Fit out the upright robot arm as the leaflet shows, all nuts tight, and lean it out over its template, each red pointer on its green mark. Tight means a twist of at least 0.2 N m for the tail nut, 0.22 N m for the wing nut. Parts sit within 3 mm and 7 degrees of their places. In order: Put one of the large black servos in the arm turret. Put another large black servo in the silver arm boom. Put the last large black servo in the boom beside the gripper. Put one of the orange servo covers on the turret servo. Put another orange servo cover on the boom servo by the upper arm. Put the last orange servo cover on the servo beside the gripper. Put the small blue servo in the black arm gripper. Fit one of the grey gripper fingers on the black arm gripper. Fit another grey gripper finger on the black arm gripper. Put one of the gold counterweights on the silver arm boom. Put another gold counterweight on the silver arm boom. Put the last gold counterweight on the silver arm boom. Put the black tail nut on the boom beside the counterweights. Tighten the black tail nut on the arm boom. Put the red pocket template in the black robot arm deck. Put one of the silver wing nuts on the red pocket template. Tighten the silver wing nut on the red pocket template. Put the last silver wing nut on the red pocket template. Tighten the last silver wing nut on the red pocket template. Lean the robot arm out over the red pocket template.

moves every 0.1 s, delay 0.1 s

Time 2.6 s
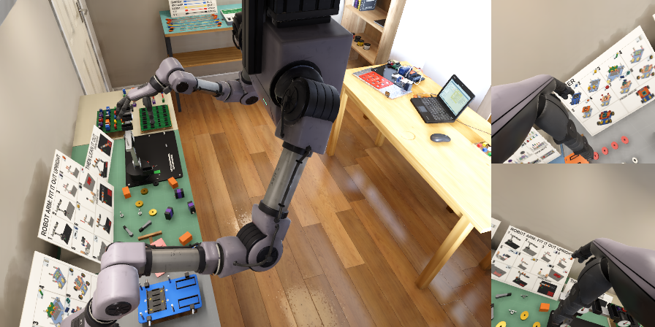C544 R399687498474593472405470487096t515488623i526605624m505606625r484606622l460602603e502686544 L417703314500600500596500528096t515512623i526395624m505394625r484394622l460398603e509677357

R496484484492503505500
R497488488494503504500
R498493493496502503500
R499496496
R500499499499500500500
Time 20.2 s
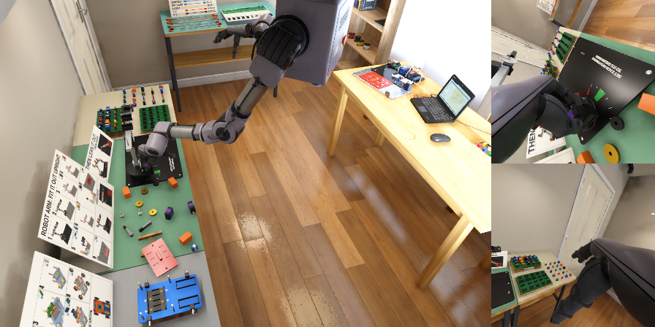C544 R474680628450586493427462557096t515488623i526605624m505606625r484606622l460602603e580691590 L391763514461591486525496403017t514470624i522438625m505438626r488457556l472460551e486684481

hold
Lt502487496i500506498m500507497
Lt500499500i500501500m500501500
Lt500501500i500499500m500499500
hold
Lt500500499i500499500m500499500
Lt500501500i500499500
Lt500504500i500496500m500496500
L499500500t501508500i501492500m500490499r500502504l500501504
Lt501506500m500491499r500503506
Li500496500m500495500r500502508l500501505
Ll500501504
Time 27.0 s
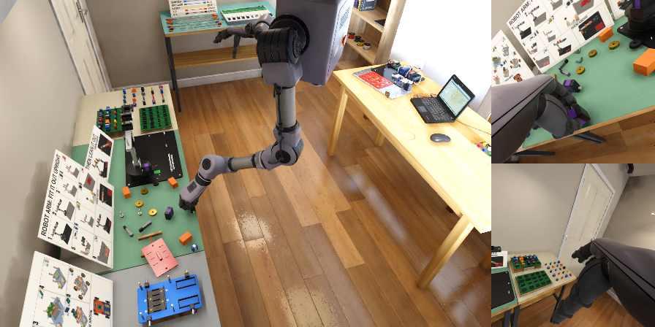C544 R474680628450586493427462557096t515488623i526605624m505606625r484606622l460602603e580691590 L443776470500600500588500547014t515468623i522439625m505438625r488459557l473461553e536692463

L474470520500502500500
L466465526500505500500
L464463528500510500500
L464459527501517501500
L466457525501523502500
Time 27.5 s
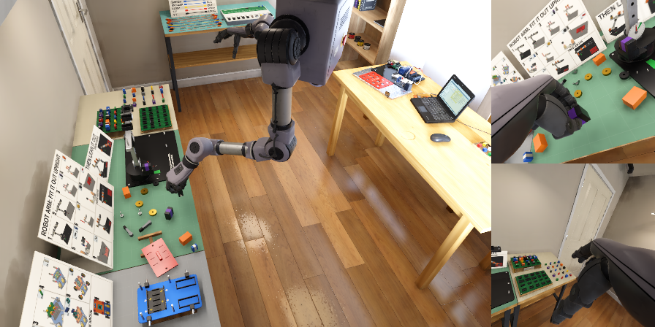C544 R474680628450586493427462557096t515488623i526605624m505606625r484606622l460602603e580691590 L429759481499600500592500540014t515468623i522439625m505439625r488458556l472460551e529693469

L468455523502526502500
L469453524502529503500
L473453524502532503500
L474453526501534504500
L473454528501535505500
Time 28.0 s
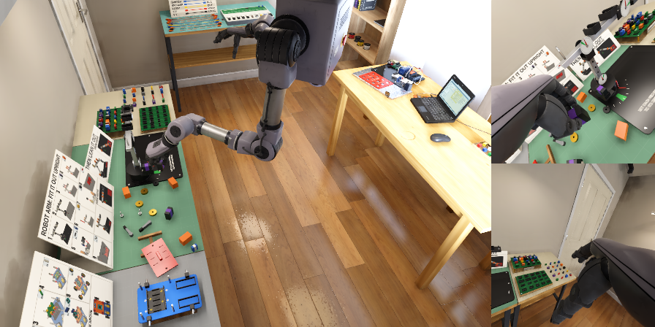C544 R474680628450586493427462557096t515488623i526605624m505606625r484606622l460602603e580691590 L413735494496600504600504492014t515468623i522439625m505439625r488458556l472460551e517693469

L470455532501537505500
L467461533501537505500
L463467535501537505500
L462474537501534505500
L462479537500530505500
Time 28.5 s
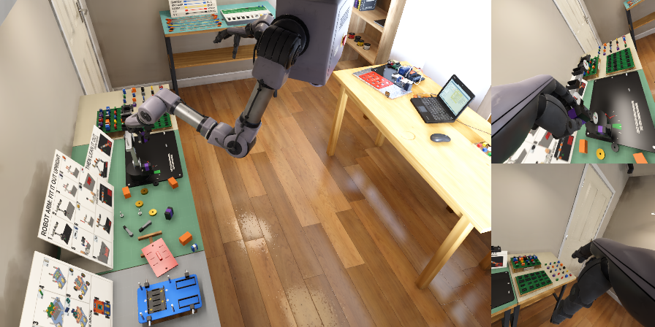C544 R474680628450586493427462557096t515488623i526605624m505606625r484606622l460602603e580691590 L396714511491599509573513433014t515468623i522439625m505439625r488458556l472460551e492688469

L465487534500525505500
L470494529500521504500
L473499525500518503500
L481502518500512502500
L489505511500506502500
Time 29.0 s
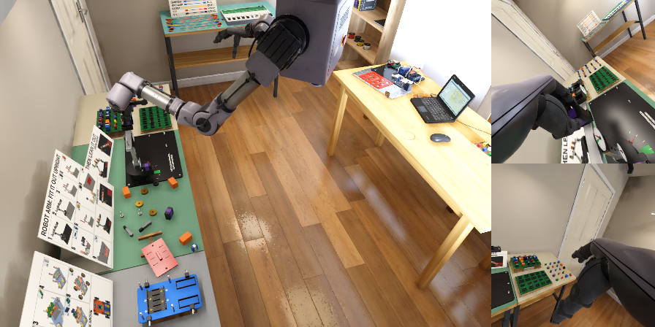C544 R474680628450586493427462557096t515488623i526605624m505606625r484606622l460602603e580691590 L378708528488598513535517408014t514468623i522439625m505439625r488458556l472460551e468673481

L495506506500503501500
L498504503
L498501502
hold
L500501500
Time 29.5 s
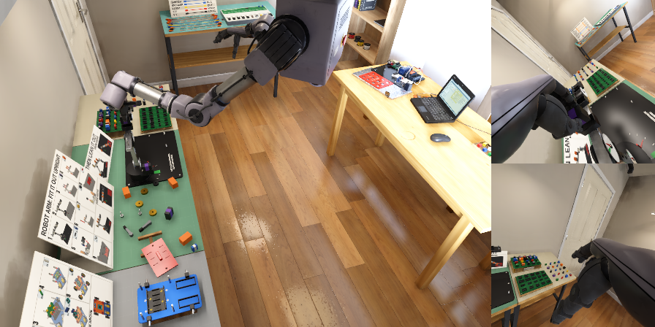C544 R474680628450586493427462557096t515488623i526605624m505606625r484606622l460602603e580691590 L375709531488598514528517406014t514468623i522439625m505439625r488458556l472460551e463668484

Lt504478492i499513495r500499500l500499500
hold
hold
L500501499501501500500
L500503498502502501500
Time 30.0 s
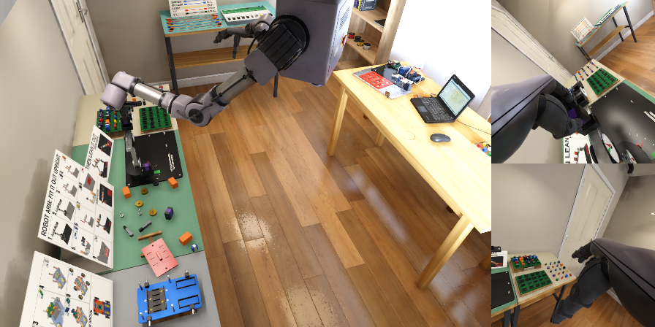C544 R474680628450586493427462557096t515488623i526605624m505606625r484606622l460602603e580691590 L375710531488598514528517406014t515468624i522439625m505439625r488457556l472460551e463668484

L500504497503502501500
L500505497502501500500
L500505499
L501504500
L504501499
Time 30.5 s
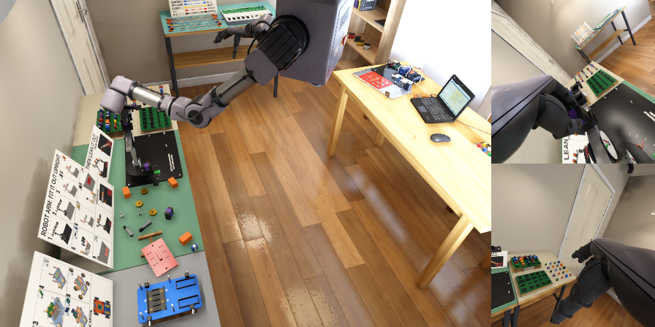C544 R474680628450586493427462557096t515488623i526605624m505606625r484606622l460602603e580691590 L375712530487598517526520406014t515468624i522439625m505439625r488457556l472460551e463668482

L503500499498500498500
L499501501494501495500
L497502503491501492500
L497503504490500491500
L499504503492500493500
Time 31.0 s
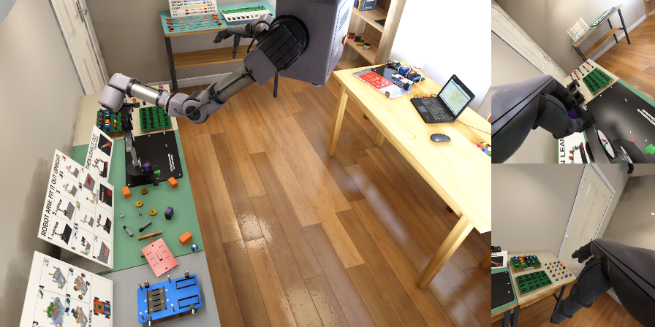C544 R474680628450586493427462557096t515488623i526605624m505606625r484606622l460602603e580691590 L375713531494599511526512404014t516468624i522439625m505439624r488457556l472460551e460665486

L499505501495500496500
L500507500
L501500499500500500500
L501497499t502477491m500510496
hold
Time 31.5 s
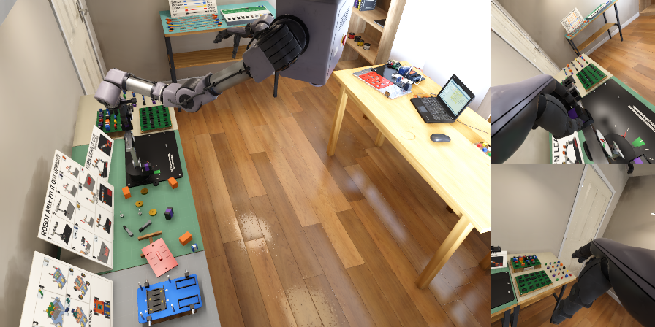C544 R474680628450586493427462557096t515488623i526605624m505606625r484606622l460602603e580691590 L375714532501600504527503404014t515468624i522439625m505439624r488457556l472460551e456658490

hold
hold
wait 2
L500501499
L500504499499500499500
L500506499
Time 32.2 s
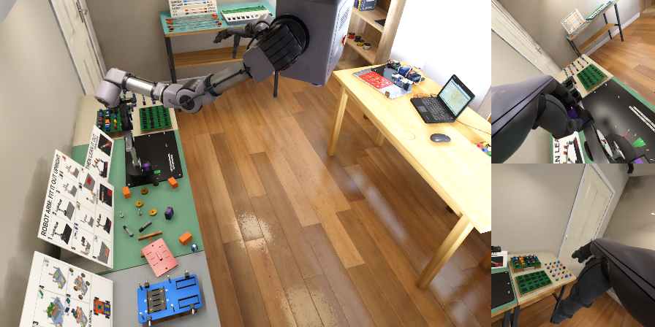C544 R474680628450586493427462557096t515488623i526605624m505606625r484606622l460602603e580691590 L374714532501600504527504404014t515468624i522439625m505439624r488457556l472460551e456659490

L501507499
L501507499
L501508499
L501507499
hold
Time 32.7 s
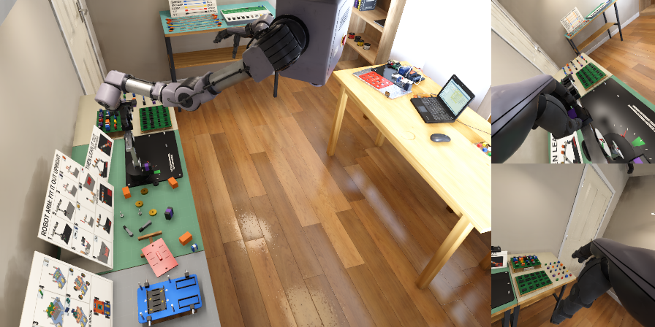C544 R474680628450586493427462557096t515488623i526605624m505606625r484606622l460602603e580691590 L374717532501600503527503404014t515468623i522439625m505439625r488457556l472460551e455657490

L502503499
hold
hold
L501500500t503478492i499514495
hold
hold
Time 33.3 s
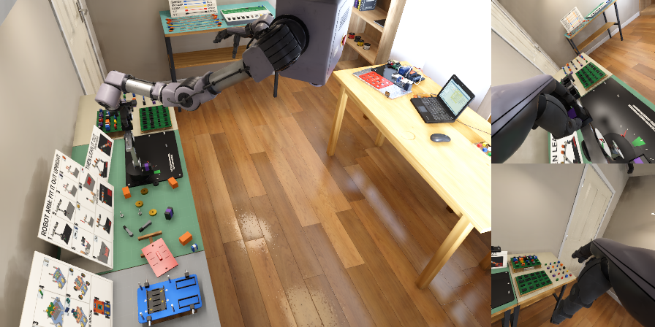C544 R474680628450586493427462557096t515488623i526605624m505606625r484606622l460602603e580691590 L374717532501600503527503404014t514468623i522438625m505438625r488457556l472460551e455657491

hold
L501501499t502486495i499509497m500507497
Lt500497499i500502499m500502499
Lt500501500i500499500m500499500
hold
Lt500501500i500499500
Lt500501500m500499500
Lt500504500i500497500m500497500
L500500500t500507501i501493500m500492500r500502504l500501503
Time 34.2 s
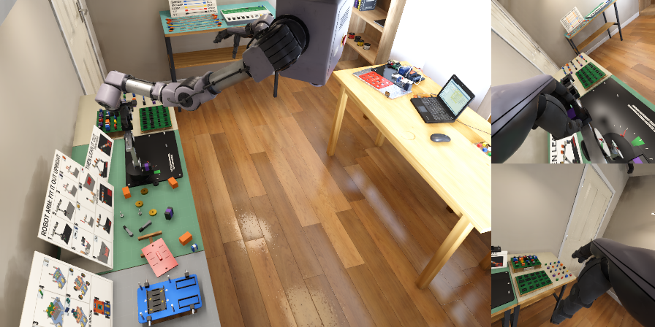C544 R474680628450586493427462557096t515488623i526605624m505606625r484606622l460602603e580691590 L374717532501600503527503404019t514470623i522435625m505435625r488457556l472460551e455657491

Lt501507501i501492500m500492500r500503506l501502505
Li500495500m500496500r500503507l501502506
Li500499500r500501505l500502505
Lt500501500r500500504
L500497500l500500502
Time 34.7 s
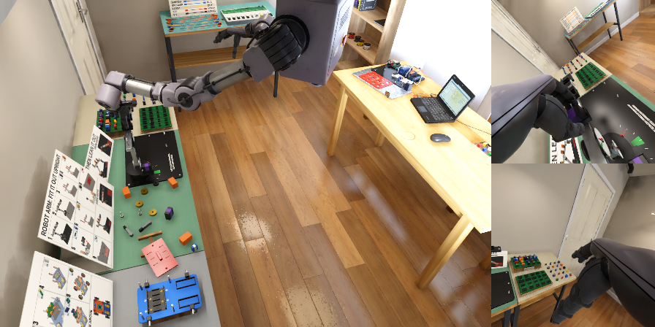C544 R474680628450586493427462557096t515488623i526605624m505606625r484606622l460602603e580691590 L374717532501600503527503404034t515477624i523428625m505428625r489460564l473462558e455657491

L500490499l500500501
L504483496500501500500t500503500i500498500m500498500r500500501
L515476490500504500500t500506500i501495500m500494500
L528478483500508500500t500506500i501495500
L540493474500512500500
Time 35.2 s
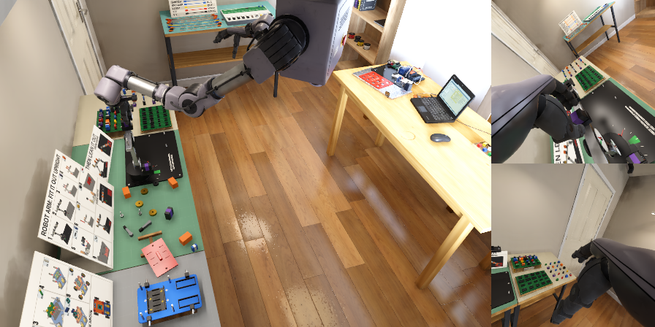C544 R474680628450586493427462557096t515488623i526605624m505606625r484606622l460602603e580691590 L379709529501600503523503403041t515481624i523425625m505425625r489460566l473462559e458662488

L545511470500514500500
L542528472499514499500i500499500
L532534478500512499500
L527533481500509499500
L523525484500506500500
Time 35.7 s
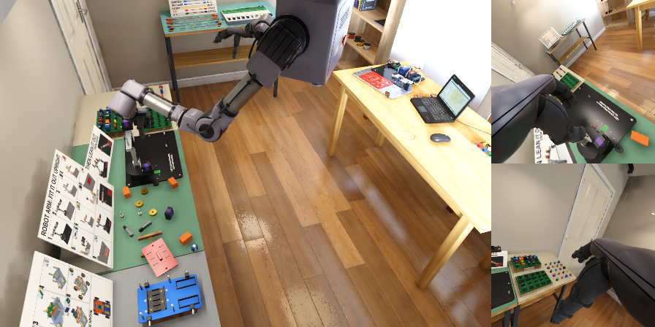C544 R474680628450586493427462557096t515488623i526605624m505606625r484606622l460602603e580691590 L399718516500600502501502400046t515484624i523423625m505423625r489460566l473462559e472677474

L519517489
L514510492
L507504496500501499500
hold
hold
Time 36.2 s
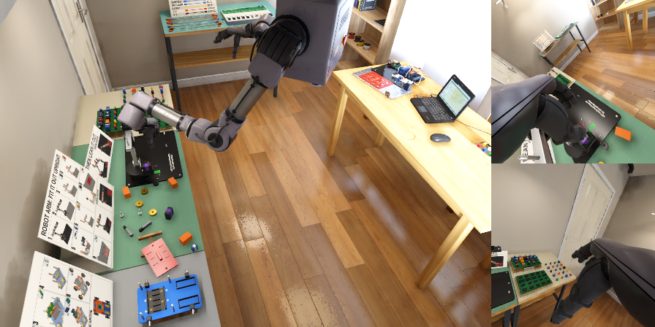C544 R474680628450586493427462557096t515488623i526605624m505606625r484606622l460602603e580691590 L406725511501600502496502400046t515484624i523423625m505423625r489460566l473462559e479682468

hold
B500501499
B500504493
B499510483
B498516472
B498523461
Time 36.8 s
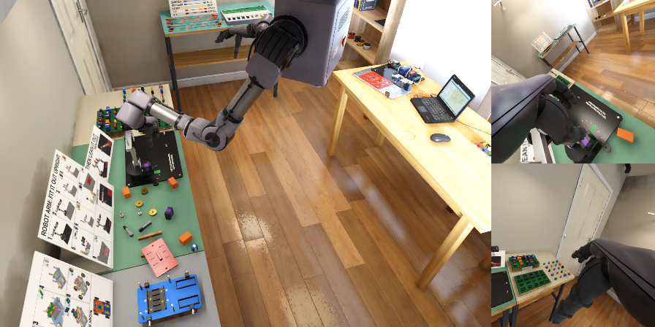C544 R477680628449586495429462559096t515488623i526605624m505606625r484606622l460602603e581691588 L405725514501600502493502400046t515484624i523423625m505423625r489460566l473462559e477682468

B498528451
B497532444
B497537436
B498541429
B498544424
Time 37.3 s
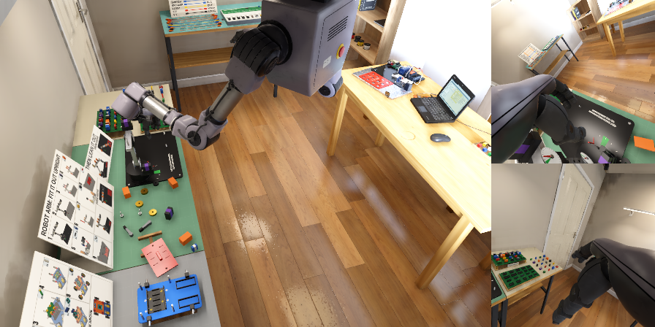C544 R495680626449586505442462572096t515488623i526605624m505606625r484606622l460602603e588691567 L401725528502600502473502404046t515484624i523423625m505423625r489460566l473462559e464682469

B498546421
B498546421
B498547419
B498546419
B497545422
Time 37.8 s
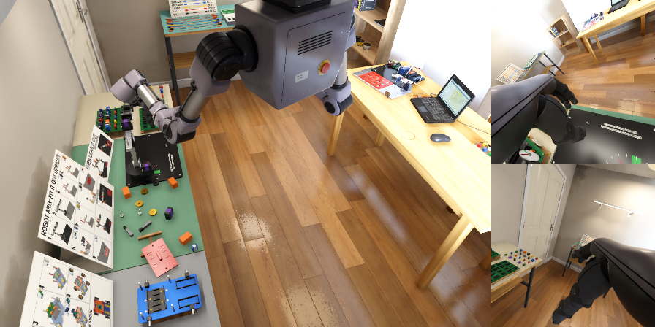C544 R518680617453586519466462586096t515488623i526605624m505606625r484606622l460602603e591691534 L400725550502600501446502416046t515484624i523423625m505423625r489460566l473462559e443682475

B497542427
B498539433
B498535439
B498530448
B498525457
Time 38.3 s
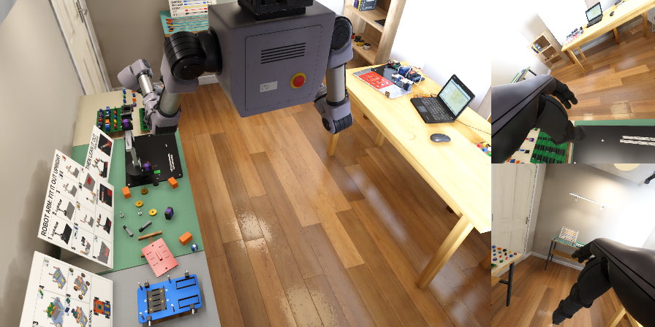C544 R536680604459586530488462592096t515488623i526605624m505606625r484606622l460602603e585691504 L405725569502600501427502432046t515484624i523423625m505423625r489460566l473462559e427682486

B498519466
B499513477
B499507488
hold
hold
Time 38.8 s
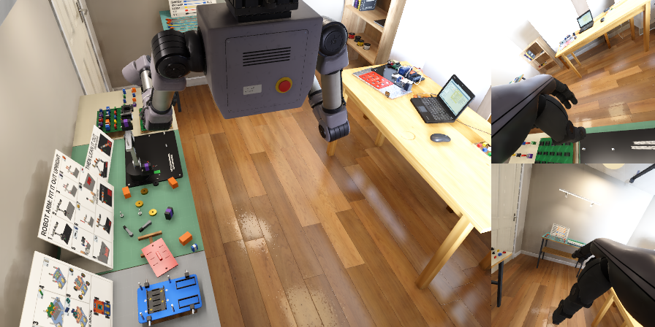C544 R541680598462586534497462592096t515488623i526605624m505606625r484606622l460602603e580691492 L408724575502600501421502439046t515484624i523423625m505423625r489460566l473462559e422682491

hold
hold
hold
L501504489
L502508477
L503514463
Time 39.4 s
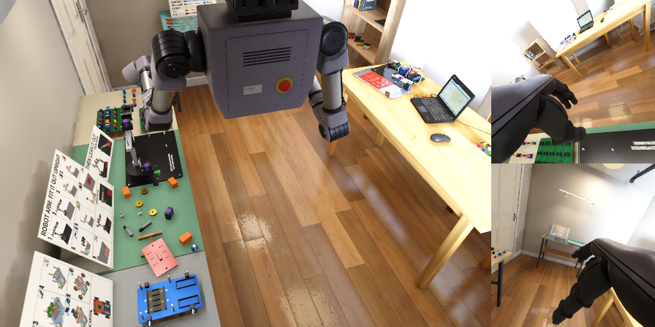C544 R541680598462586534496462592096t515488623i526605624m505606625r484606622l460602603e580691492 L408725574502600501421502439046t515484624i523423625m505423625r489460566l473462559e422682489

L503517454
L505520446
L508522442
L509522442
L510523440
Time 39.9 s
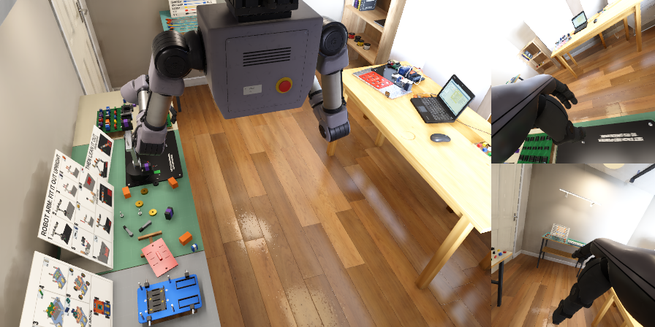C544 R541680598462586534496462592096t515488623i526605624m505606625r484606622l460602603e580691492 L411734549502600501421502439046t515484624i523423625m505423625r489460566l473462559e419687462

L509521440
L508519441500502499500
L507519440500510500500
L507518441500519500500
L508519439500526501500
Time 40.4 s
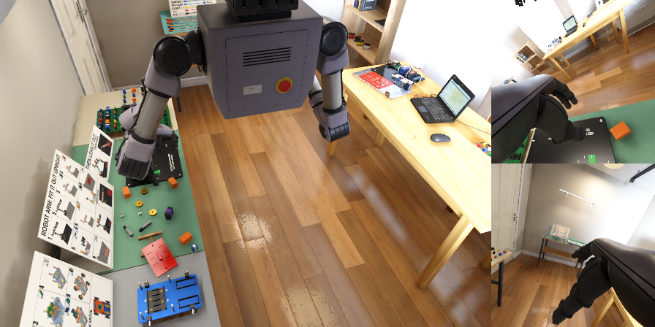C544 R541680598462586534496462592096t515488623i526605624m505606625r484606622l460602603e580691492 L416745517502600501418502443046t515484624i523423625m505423625r489460566l473462559e415680430

L507519440500529501500
L507520439500532500500
L506520443499532500500
L504519449499529501500
L503517454499526501500
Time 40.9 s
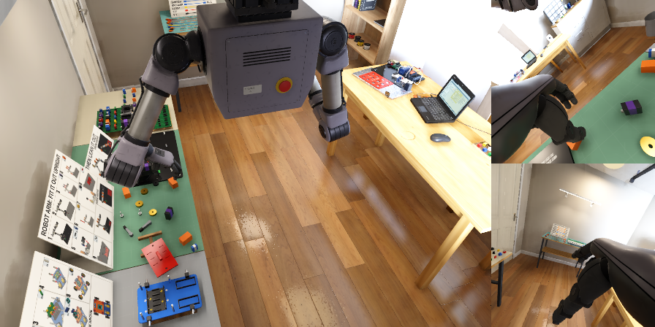C544 R541680598462586534496462592096t515488623i526605624m505606625r484606622l460602603e580691492 L420755485501600501400501493046t515484624i523423625m505423625r489460566l473462559e415673417

L502514462499520500500
L503512470499514500500
L503509480499507500500
L502507488
L501504494
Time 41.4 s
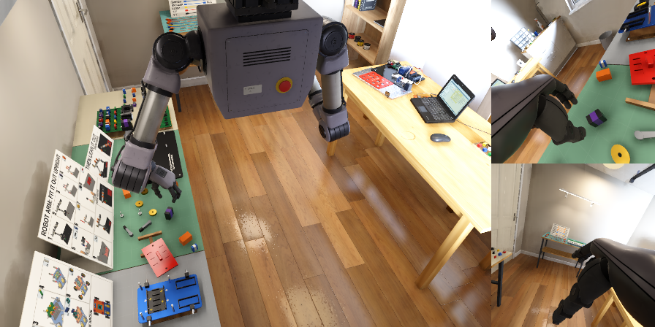C544 R541680598462586534496462592096t515488623i526605624m505606625r484606622l460602603e580691492 L422762467501600500403501525046t515484624i523423625m505423625r489460566l473462559e422673412

L501502497
L501501499
hold
hold
hold
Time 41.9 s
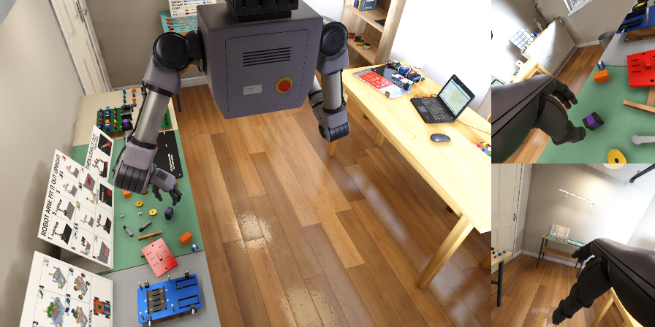C544 R541680598462586534496462592096t515488623i526605624m505606625r484606622l460602603e580691492 L422764465501600500403501525046t515484624i523423625m505423625r489460566l473462559e423673411

L499507496
L498515493500500501500
L498520493
L499521496
L500520498
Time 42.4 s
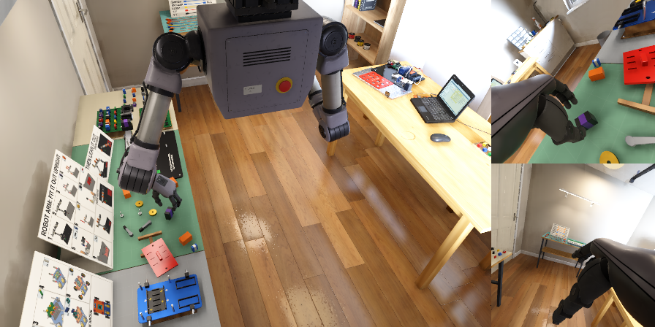C544 R541680598462586534496462592096t515488623i526605624m505606625r484606622l460602603e580691492 L422770462500600500403500525046t515484624i523423625m505423625r489460566l473462559e425675412

L501517499t500498500i500502500m500502500
L500513500t500495500i500505500m500505500
L499510500t500495500
L500505500t500495500i499505500m500505500
Lt500499500i500501500m500501500
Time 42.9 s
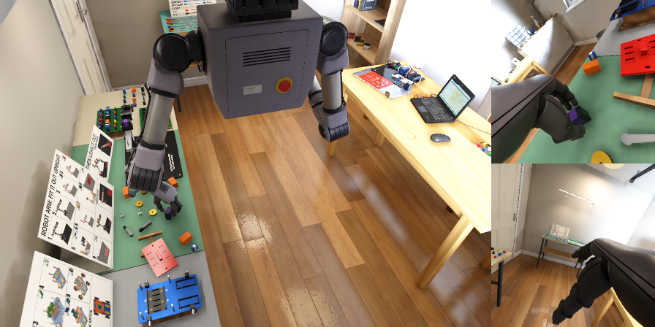C544 R541680598462586534496462592096t515488623i526605624m505606625r484606622l460602603e580691492 L422778462500600500403500525037t515479624i523427625m505427625r489460566l473462559e429679417

Lt501493499i500504499m500503499r500500499l500500499
Lt500499500i500502500m500501500r500501500l500500501
Lt500497500i500505500m500505500r500500501
Lt500496500i499507500m500507500r500500501l500500501
Lt500492500i500505500m500510500
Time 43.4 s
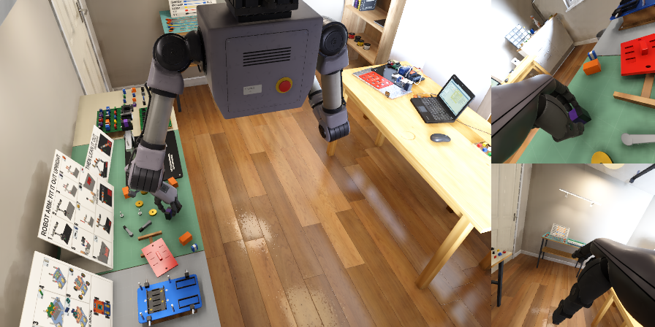C544 R541680598462586534496462592096t515488623i526605624m505606625r484606622l460602603e580691492 L422778462500600500403500525028t515475624i522432625m505432625r489460566l473462560e429680417

Lt500491500i500505500m500504500
Lt500497500i500504500m500504500
Lt500497499i500502499m500502499r500500499l500500499
Lt501488496i500506498m500507497r500500497l500500497
Lt502478492i499510497m500511495
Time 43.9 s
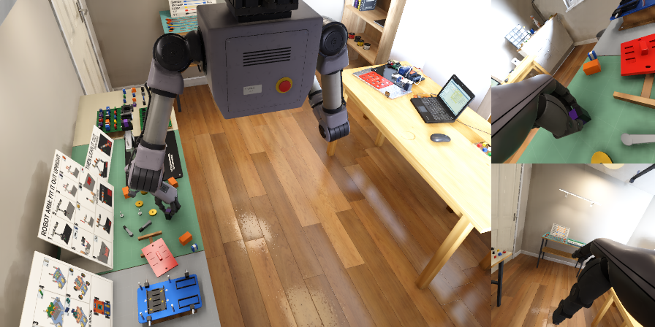C544 R541680598462586534496462592096t515488623i526605624m505606625r484606622l460602603e580691492 L422778462500600500403500525017t515470624i522438625m505438625r489460566l473462559e429679417

Lt502477491i499511496m500511495r500500497l500500497
Lt502477491i499512496m500512495r500500497l500500498
Lm500513495r500500497l500500498
Lr500500497l500500498
Li499512496r500500497l500500498
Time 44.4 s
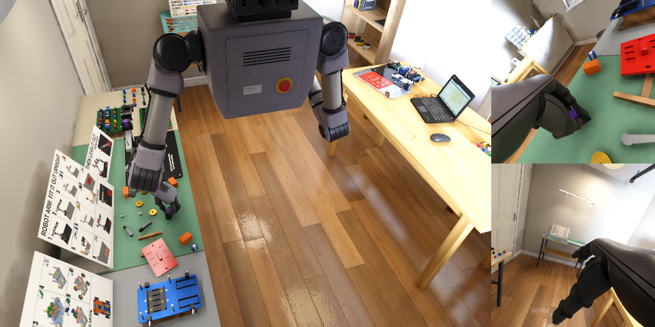C544 R541680598462586534496462592096t515488623i526605624m505606625r484606622l460602603e580691492 L422778462500600500403500525014t515468624i522438625m505439625r489460561l473462555e429680417

hold
L500499500r500499497l500499498
L499491500
L498482502500499500500
L492474514501492502500r500499499l500499499
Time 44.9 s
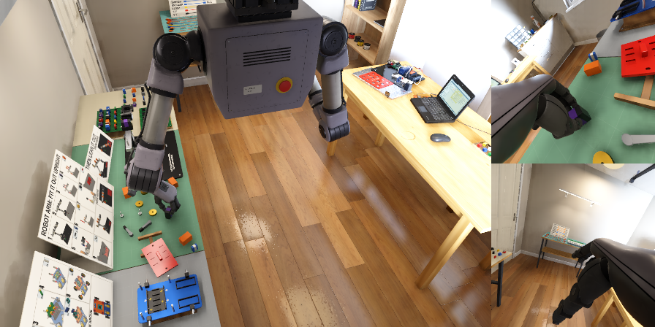C544 R541680598462586534496462592096t515488623i526605624m505606625r484606622l460602603e580691492 L422775462500600500403500524014t515468624i522438625m505439625r488459557l473462553e428679416

L487469528501484503500
L483465540502479504500
L482462547502477504500m500513494r500499499l500499499
L484462549503476503500
L486462550504476503500
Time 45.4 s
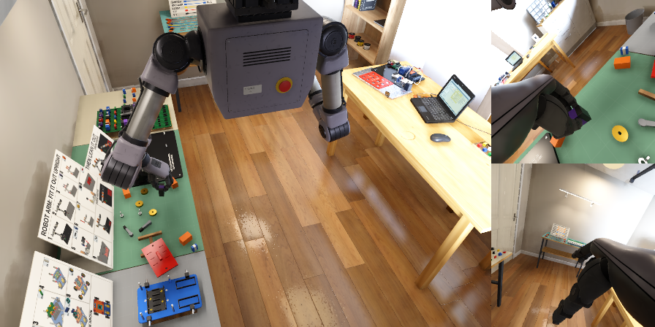C544 R541680598462586534496462592096t515488623i526605624m505606625r484606622l460602603e580691492 L414757480493600501401493492014t515468624i522438625m505439625r488458556l472460551e414671413

L487461550504476503500
L487459552505475503500
L488460551505475503500
L489460549506474502500
L488460550507472501500
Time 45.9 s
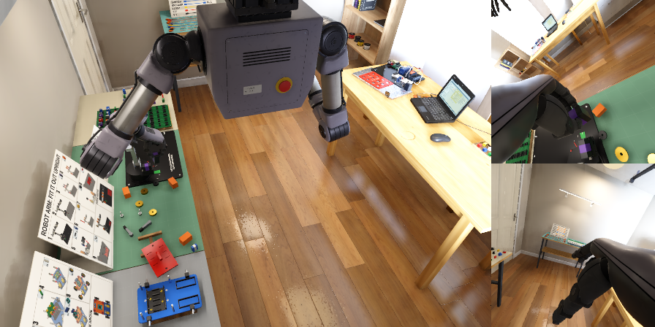C544 R541680598462586534496462592096t515488623i526605624m505606625r484606622l460602603e580691492 L406736507486599503415490448014t515468624i522438625m505439625r488457555l472460551e401664418

L485460548507472501500
L481460547507470500500
L477461546508468499500
L470466542509467498500
L464470539509466497500
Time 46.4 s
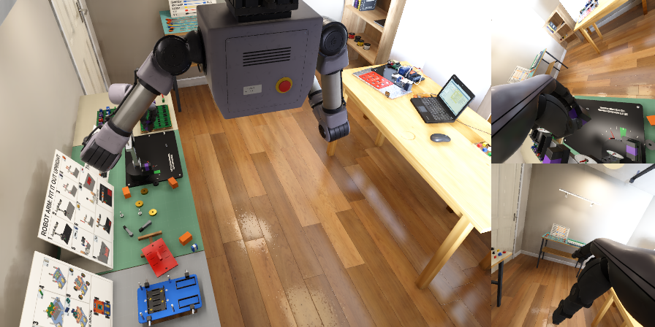C544 R541680598462586534496462592096t515488623i526605624m505606625r484606622l460602603e580691492 L396715532484598507455499410014t515468624i522438625m505439625r488457555l472460551e397666426

L459477531509467497500
L458485525508470496500
L459495517507474496500
L464502511506478497500
L475506505504484498500
